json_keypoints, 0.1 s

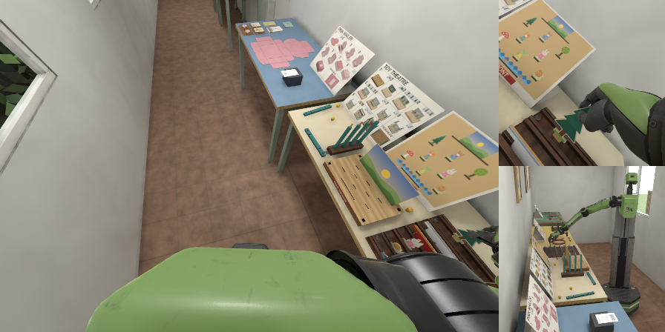R 225 -825 945, 8 -32 -94, 52 -79 31, 0, tips 20 60 116, 23 72 128, 4 65 129, -9 33 67. Base. Camera 117 2 1587, 51 2 -86, 3 -100 0
{"arm": {"points": [215.5, -787.3, 1058.1, 220.2, -817.6, 941.7, 230.6, -833.4, 947.9], "thumb": [20.2, 59.5, 116.2], "index": [22.9, 72.2, 127.6], "middle": [3.8, 65.2, 128.5], "ring": [-9.3, 32.8, 67.2]}, "base": [0.0, 0.0, 0.000]}

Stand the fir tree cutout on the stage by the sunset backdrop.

{"arm": {"points": [214.3, -787.7, 1067.5, 219.2, -818.1, 951.1, 229.6, -834.0, 957.4], "thumb": [20.7, 76.7, 104.1], "index": [22.4, 61.5, 125.8], "middle": [3.6, 55.2, 125.4], "ring": [-9.2, 32.9, 67.2]}}
